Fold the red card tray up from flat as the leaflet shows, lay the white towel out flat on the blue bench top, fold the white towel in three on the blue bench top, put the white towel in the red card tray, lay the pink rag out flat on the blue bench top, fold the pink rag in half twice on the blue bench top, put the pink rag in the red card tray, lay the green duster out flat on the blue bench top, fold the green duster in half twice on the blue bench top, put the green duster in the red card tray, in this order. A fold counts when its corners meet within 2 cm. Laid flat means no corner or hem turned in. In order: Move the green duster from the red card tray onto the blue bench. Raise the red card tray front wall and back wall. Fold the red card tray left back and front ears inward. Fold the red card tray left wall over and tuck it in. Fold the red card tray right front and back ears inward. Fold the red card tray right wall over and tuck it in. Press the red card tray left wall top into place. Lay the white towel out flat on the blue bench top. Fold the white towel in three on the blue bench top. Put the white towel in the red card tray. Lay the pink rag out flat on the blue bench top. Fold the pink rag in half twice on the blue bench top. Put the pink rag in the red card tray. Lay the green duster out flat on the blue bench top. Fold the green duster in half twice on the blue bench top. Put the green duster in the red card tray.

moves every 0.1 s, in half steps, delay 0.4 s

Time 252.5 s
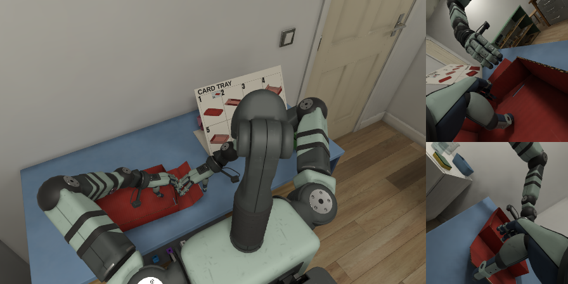C545 R483714397468593485416464460080t513490603i517587605m503589605r490589603e577639418 L459724404523597512413526458045t513489604i517432605m503432605r489431602e415637340

R519502510486502526500t500501500i500505499m500499500r500501500 L495516497t502470492i500518497m500510498
R516516506487500524500t500501500i500503499m500499500r500499500 L495514497501500496500t502471490i500518496m500511498r500502500
R518520508489500523500t500507501i500501500m500497500 L494504500503500495500t501487496i500509498m500507499
R514522505493500520500t500523502i500490502m500492500 L495498497503502495500t498523506i500489503m500496502r500502500
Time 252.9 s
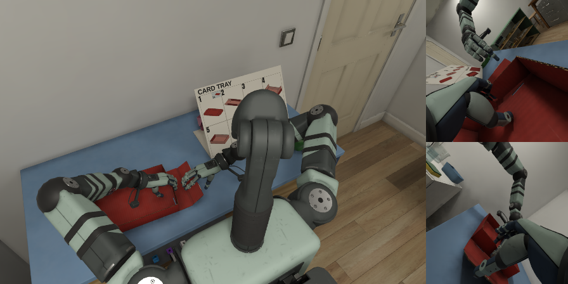C545 R487710401449583477425444465075t513495605i517581607m503584605r490585603e588646416 L458725404526596512413528460034t514482604i517436605m503434605r489433602e414639339

R500530498494500516500t500498499i501504499m500500499 Lt497531507i500485503m500492502
R486528493496500509500t500495499i500504499m500501500 Lt498529505i500486502
R474518488t500486498i500507498m500504500 Lt498523503i500495500m500497500
R470506487i500501499 Lt498521502i500501500
